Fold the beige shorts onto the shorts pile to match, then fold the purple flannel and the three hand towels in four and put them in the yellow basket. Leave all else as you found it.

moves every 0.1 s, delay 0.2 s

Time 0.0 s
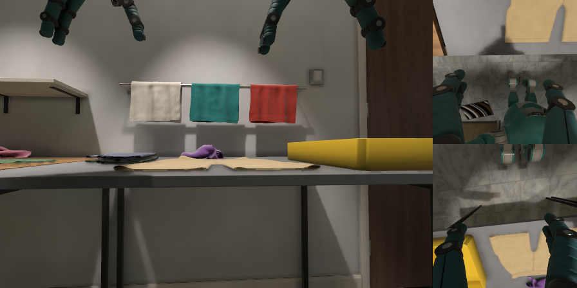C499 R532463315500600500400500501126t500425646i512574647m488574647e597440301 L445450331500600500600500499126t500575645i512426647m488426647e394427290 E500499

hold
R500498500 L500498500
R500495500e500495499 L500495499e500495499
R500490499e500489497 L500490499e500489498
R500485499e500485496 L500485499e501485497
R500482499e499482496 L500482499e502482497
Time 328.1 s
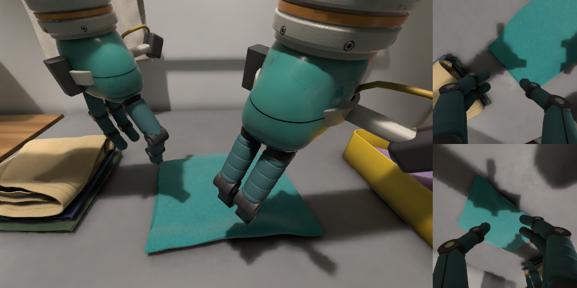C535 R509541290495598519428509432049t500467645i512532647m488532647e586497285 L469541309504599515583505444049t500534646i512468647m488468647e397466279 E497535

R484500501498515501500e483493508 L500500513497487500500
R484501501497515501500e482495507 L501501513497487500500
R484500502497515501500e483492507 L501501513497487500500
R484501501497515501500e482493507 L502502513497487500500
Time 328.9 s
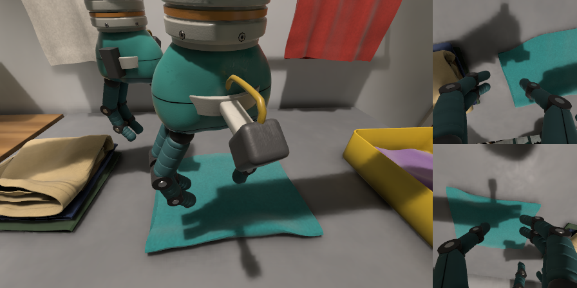C535 R495542291498599511405502470049t500466645i512532647m488533647e571492291 L470542320501600505598500482049t500534646i512468647m488467647e404468283 E497535

R484503501498512500500 L502503510497489500500
R487503501499510501500 L502503508498491500500
R491502501499507501500 L502502505499493500500
R495501501499504501500 L501501503
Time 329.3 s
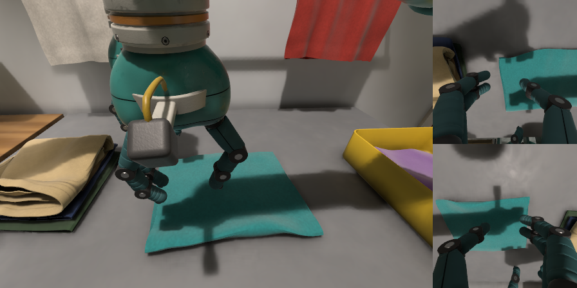C535 R488543291500600508400501490049t500466645i512532647m488533647e562494291 L471543325500600501600500499049t500534646i512468647m488467647e409470285 E497535

L501501501500499500500
R500501500500500500500
L500500500
hold
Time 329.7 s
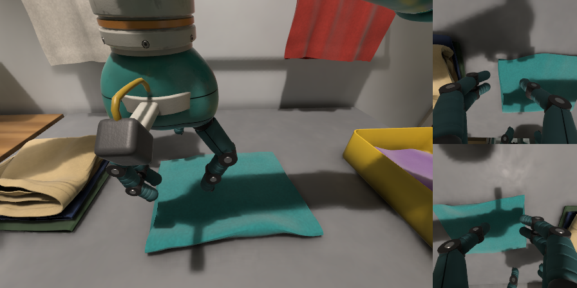C535 R486543292500600507400500496049t500466645i512532647m488533647e560495291 L471544326500600500600500504049t500534646i512468647m488467647e410470285 E497535

R498501499 L500501500
R495504499499499499500 L500504500500499499500
R492508498498498498500t500502500i500498500m500498500 L500507499500498498500t500497500i500502500m500502500
R489511498498498497500t500507499i500495499m500495499 L500510499500497497500t500493499i500505499m500505499
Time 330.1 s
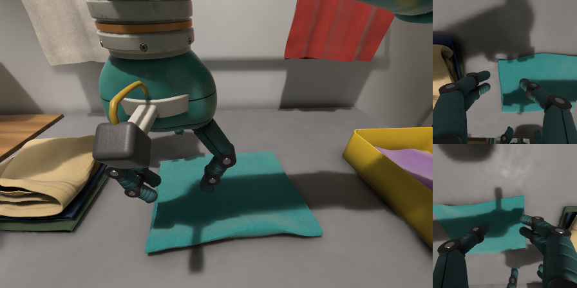C535 R485544291500600507400500495049t500466645i512532647m488533647e560496291 L471544326500600500600500505049t500534646i512468647m488467647e410470285 E497535

R486514497498497496500t500501500i500499500m500499500 L501514499500497497500t500498500i500502500m500501500
R486518498497496496500t500506499i500495499m500495499 L500517499500497496500t500493498i500506499m500505499
R488521499497497496500t500501500i500499500m500499500 L500519499500497496500t500501500i500501500m500501500
R492522499498498497500t500506499i500495499m500495499 L500521500501497497500
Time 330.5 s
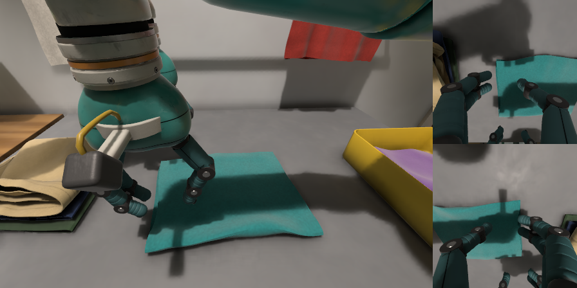C535 R480549290505600503401505491043t500470645i512530646m488530646e553497291 L472550325505600500600495509042t500530645i512471646m488470646e409473285 E497535

R494521499499498499500t500498501i500501501m500501501 L501521500m500499501
R496520500 L500520499
R498516500m500502501 L500517499
R499512500 L499513500i500499500
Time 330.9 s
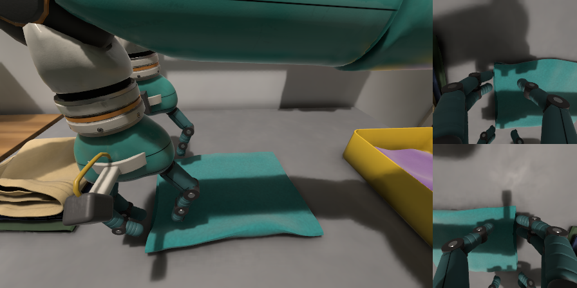C535 R477558290509600500401509488036t500473644i512527646m488527646e547500289 L472557325508600501599492512041t500530645i512472646m488471646e408479284 E497535

R500508500 L500507501
R500503500
hold
hold
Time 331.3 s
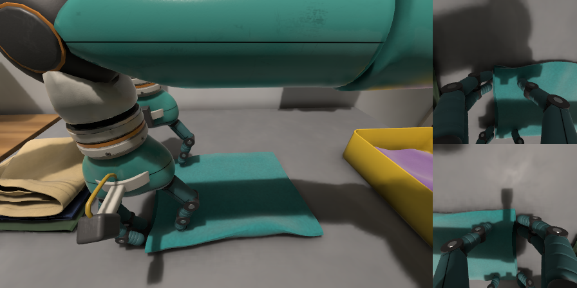C535 R477564290509600501401509487042t500470645i512529647m488529647e546503287 L472563325508600501599492512042t500530645i512471646m488471647e409482283 E497535

R500502500 L500503499
R500507500 L500508500
R500509500 L500509500
R500506500 L500506500
R500505500 L500505500
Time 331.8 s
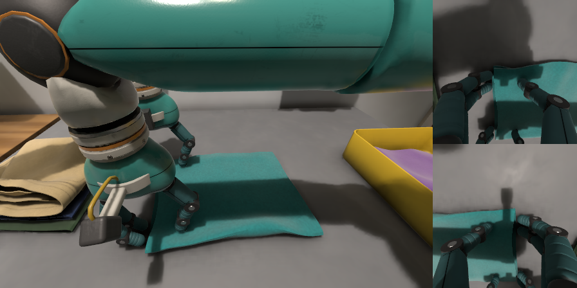C535 R477565290508600501401508487042t500470645i512529647m488529647e546503287 L472565325508600501599492512042t500530645i512471646m488471647e409483283 E497535

L499506500
L499505500m500501500
Rm500502500 Lt500500501
Rt500501500m500502501 L500504500t500500501i500499501
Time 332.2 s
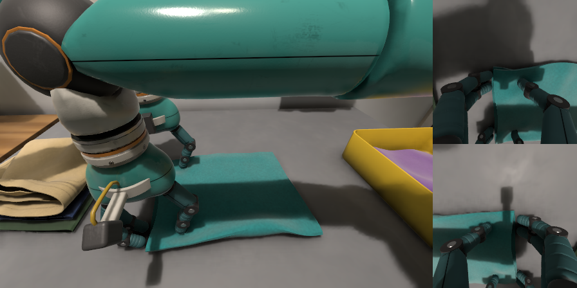C535 R476566290508600501401508487041t500469645i512528646m488527646e546504287 L472566325508600501599492512042t500530645i512472646m488471646e410484283 E497535

R501503500i500502501m500503501
Ri500503501
Rm500503501 L499503500m500501501
Lt500501500
Rt500502500i500503501m500504501
Li500499501
Lt500501501
Ri500503501
Rt500502500i500499500m500500501 Lt500498500i500502500m500502500
R501504500500500499500t500506498i500496499m500496499 L500504500500500499500t500491498i500507499m500507499
Rt500510498i500492499m500493499 Lt500486496i500511497m500511497
Rt500515496i500489497m500489497 Lt500485495i500512497m500512497
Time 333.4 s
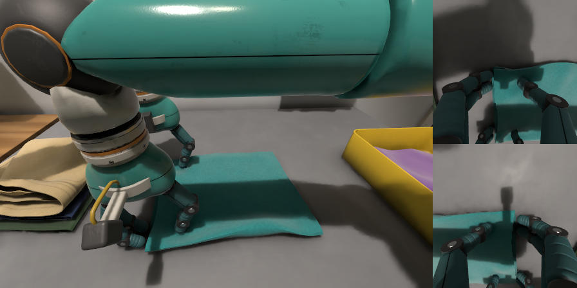C535 R476566290508600501401508487041t500470645i512528646m488528646e546504287 L472566325508600501599492512041t500530646i512472647m488471647e409484284 E497535

R501503501500500499500i500490498m500490498 L499503500t500488497i500510498m500510498
R500502500500500498500t500511497i500492498m500491498 Lt500492498i500507499m500507499
R500503500i500494499m500493499 L498503500500499499500t500494499i500506499m500506499
R500503500t500506499i500494499m500494499 Lt500494499i500506499m500506499
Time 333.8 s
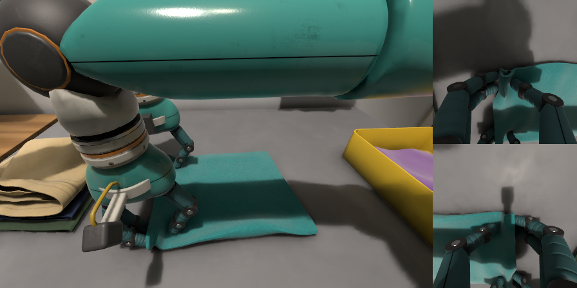C535 R476566290509600501401509487024t500480643i512520645m488521645e546504287 L472566325509600501599491512018t500517642i512482644m488481644e409484283 E497535

R500503500t500505500m500495500 L499504500t500493499
Rt500505500i500495500m500496500 Li500505499m500505499
R500504499500500499500t500506499i500495499m500496499 Lt500493498i500506499m500506499
Rt500506498i500494499m500495499 L498505500500500500500t500493498
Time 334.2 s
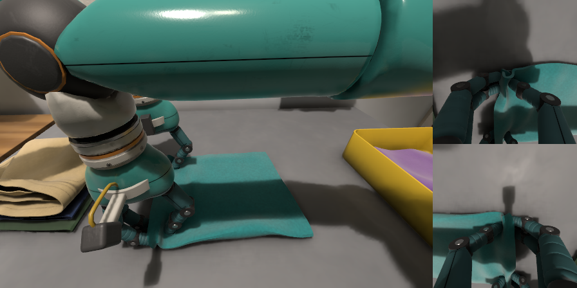C535 R476566290511599501401511487010t500487642i512514644m488513644e545504287 L472567325510599501599489512011t500514642i512486644m488486644e409485283 E497535

Rt500507498i500493498m500495499 Lm500507498
R499504500499500499500 L498505500499500500500t500492497i500507498
Rm500495499
Rt500507498
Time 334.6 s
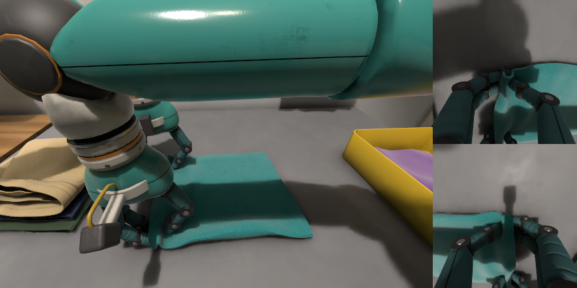C535 R477567290512599502401512488008t500488642i512513644m488512644e544504287 L472567325511599502599489512010t500513643i512487645m488486645e408485283 E497535

Rm500495499 L499504500
hold
R500503499
hold
Ri500494498m500494498
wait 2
R500502500t500508497 L499502500
R500499500500501501500 L499499500
R501495499 L499495500
